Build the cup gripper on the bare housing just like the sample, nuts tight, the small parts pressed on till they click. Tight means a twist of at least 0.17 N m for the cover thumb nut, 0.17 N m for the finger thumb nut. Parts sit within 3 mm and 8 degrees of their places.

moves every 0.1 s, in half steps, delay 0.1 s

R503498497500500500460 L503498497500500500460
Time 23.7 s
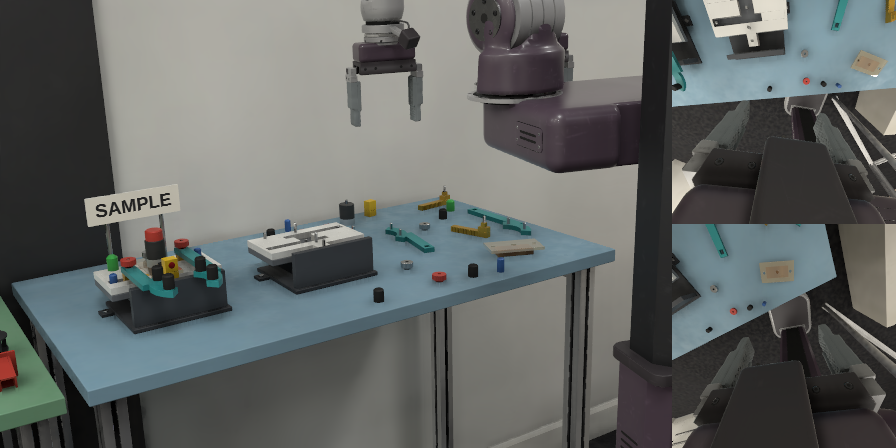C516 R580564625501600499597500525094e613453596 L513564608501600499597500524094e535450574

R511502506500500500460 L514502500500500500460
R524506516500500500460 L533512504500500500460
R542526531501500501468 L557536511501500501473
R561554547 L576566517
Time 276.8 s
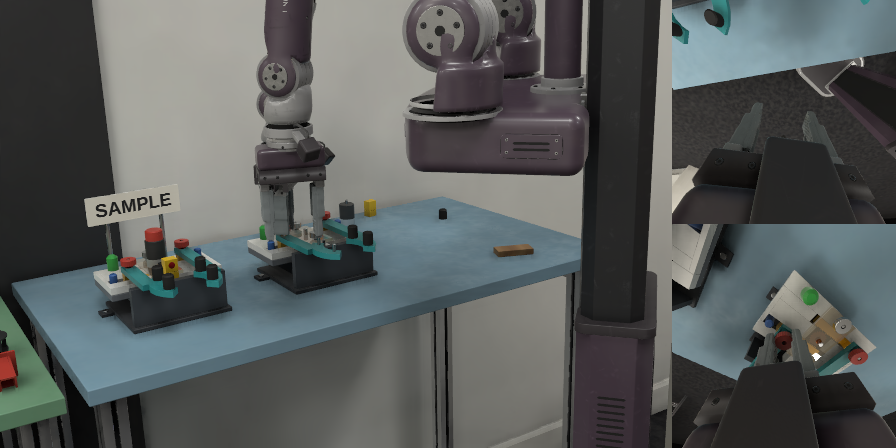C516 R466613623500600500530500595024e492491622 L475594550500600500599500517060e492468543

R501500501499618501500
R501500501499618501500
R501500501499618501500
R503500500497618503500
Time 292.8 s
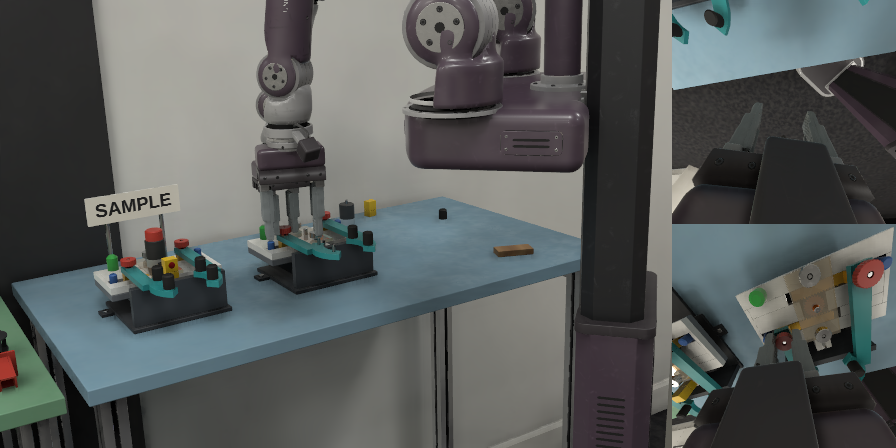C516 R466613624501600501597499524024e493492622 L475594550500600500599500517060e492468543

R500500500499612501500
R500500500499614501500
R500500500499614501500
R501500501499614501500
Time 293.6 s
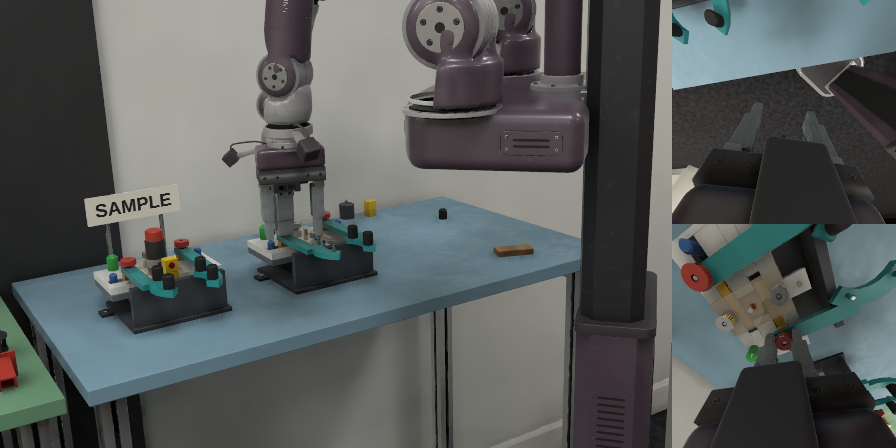C516 R466613624500600500521500402024e493492622 L475594550500600500599500517060e492468543

hold
R503500500500500500514
R501500501500500500509
hold
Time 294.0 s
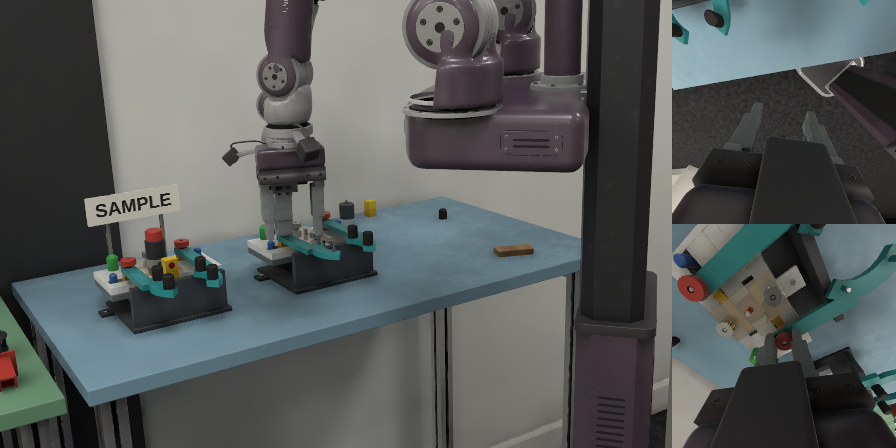C516 R466613624500600500515500401032e493492622 L475594550500600500599500517060e492468543

hold
R501498499500492500500
R501498499501452501500
R503498500501410501500
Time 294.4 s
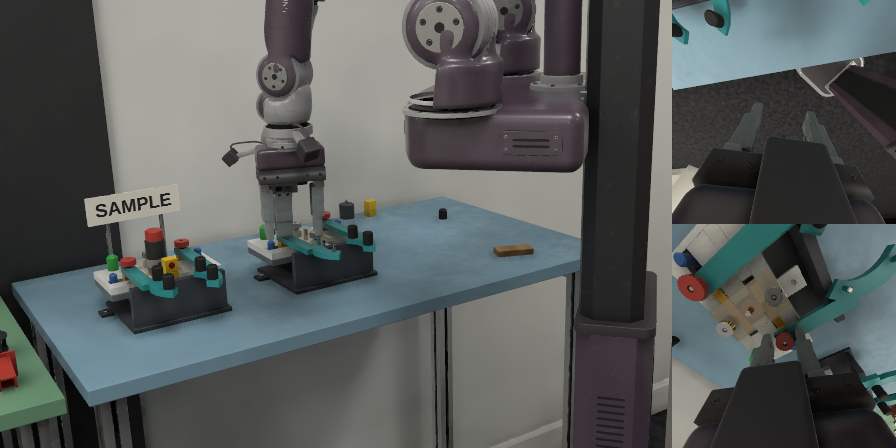C516 R466613624500600500520500402033e493492622 L475594550500600500599500517060e492468543

R503498500500390500500
R503498500500388500500
R501498501500386500500
R501498501503386500500e492498500 Le501500499
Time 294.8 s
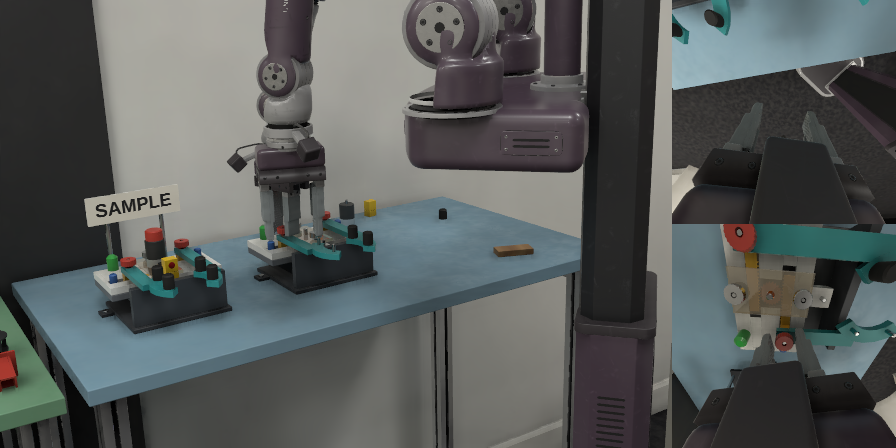C516 R467613624500600500584500446033e493492622 L475594550500600500599500517060e492468543

R501498499503388500500
R503500497500388500500
R503500500500386500500
R501498501501386499500
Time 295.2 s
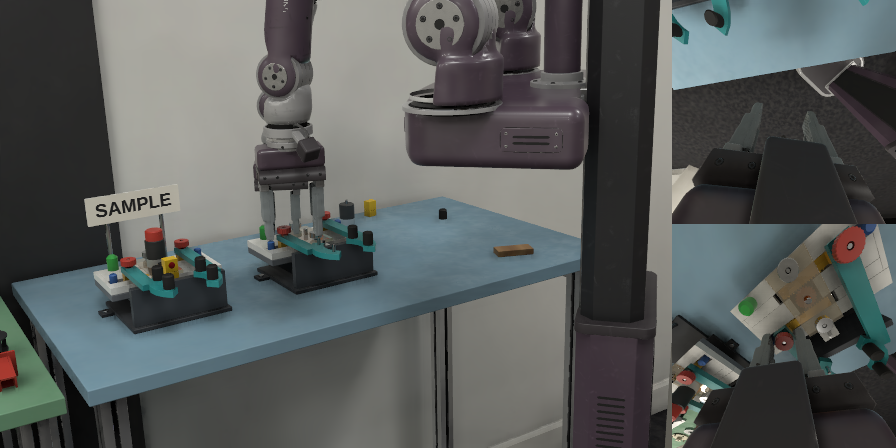C516 R466613623500600500599500515033e492491622 L475594550500600500599500517060e492469543

R503498500503386500500
R503498500500386500500
R503498500500386500500
R503498500501384499500
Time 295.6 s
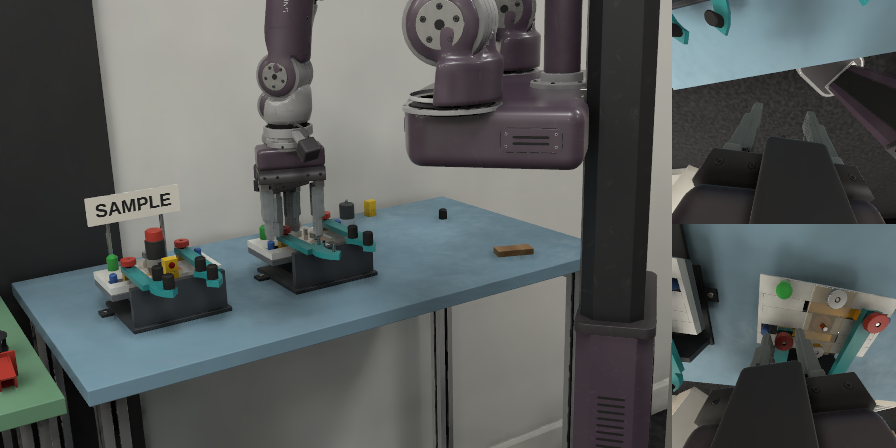C516 R466613624500600500547500588033e492491622 L475594550500600500599500517060e492469543

R501498499503386500500
R500498500501388501500
R501498501500386500500
R503498500501386499500
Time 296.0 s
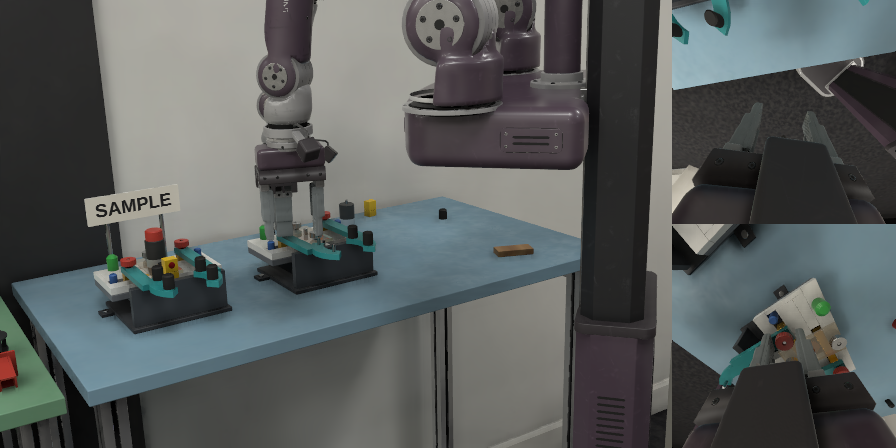C516 R466613624499600500465500594033e493491622 L475594550500600500599500517060e492469543

R503500500503386500500
R503500500501386501500
R503498500501388501500
R503498500503386500500
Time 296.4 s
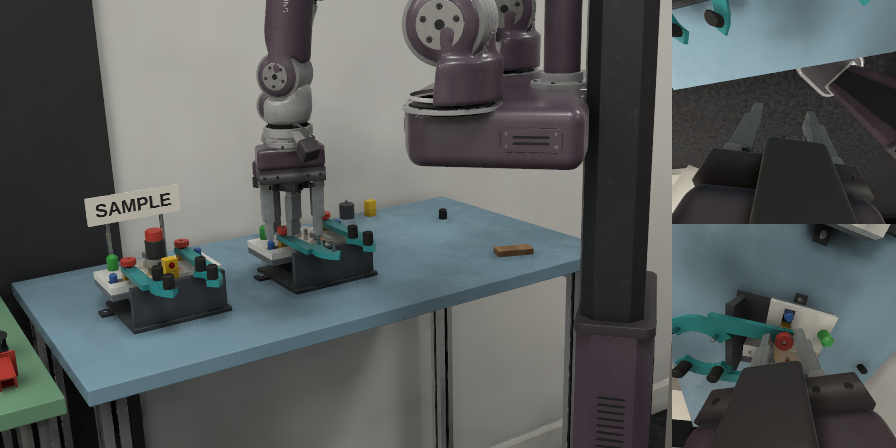C516 R466613624500600500408500538033e493491622 L475594550500600500599500517060e492469543

R503498500501386499500
R501498499501386499500
R500498500501386501500
R501498501501386501500
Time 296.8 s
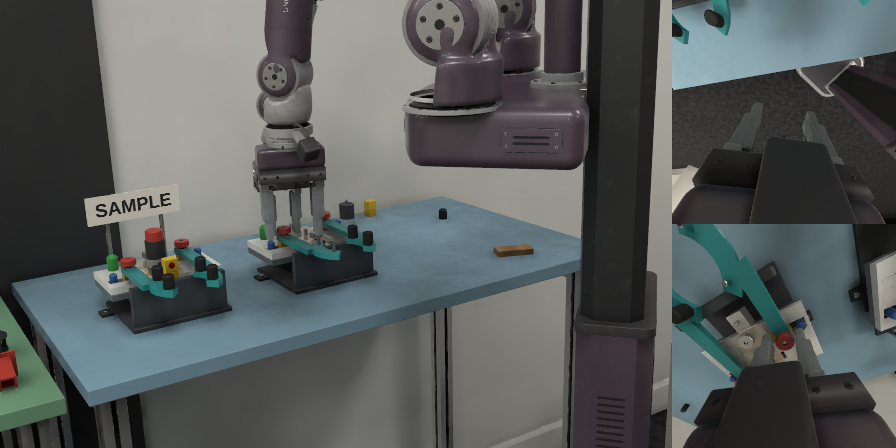C516 R466613623500600500410500457033e493491622 L475594550500600500599500517060e492469543

R503498500500388500500
R503498500501394499500
R503500500500434500500
R503500500500476500500
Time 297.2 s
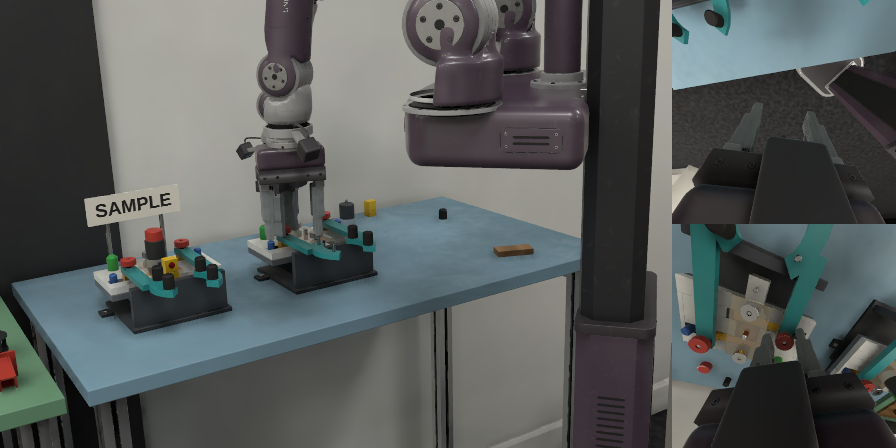C516 R466613624500600500466500406033e493492622 L475594550500600500599500517060e492469543

hold
hold
R500498500500500500467
hold
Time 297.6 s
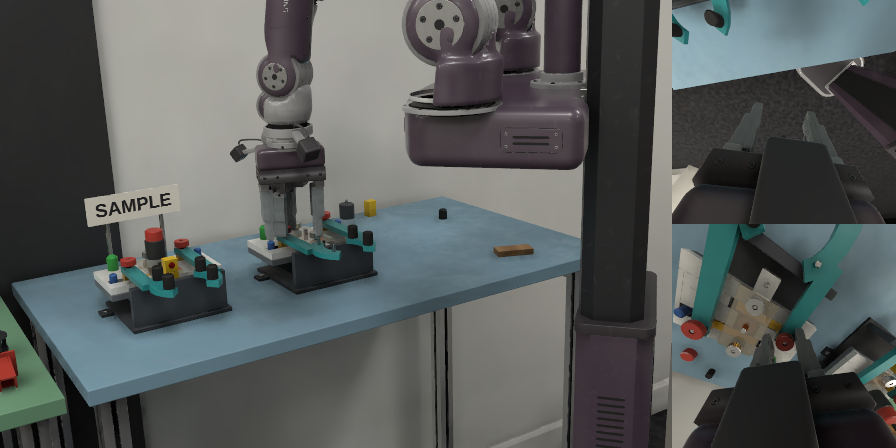C516 R466613624500600500470500405033e492492622 L475594550500600500599500517060e492469543

R503498500
hold
R503498500500508503500
R503498500499546501500
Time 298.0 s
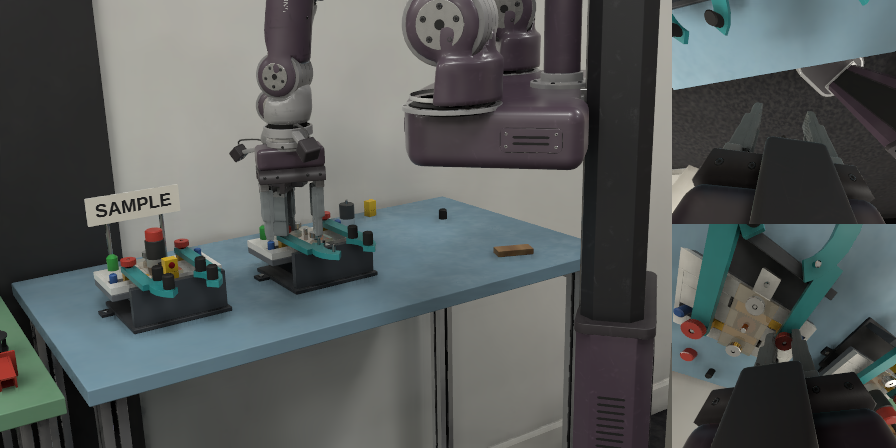C516 R466613624500600500470500405023e493492622 L475594550500600500599500517060e492469543

R501498499499588501500
R501498499499610501500
R500498500499614501500
R500500500497612500500
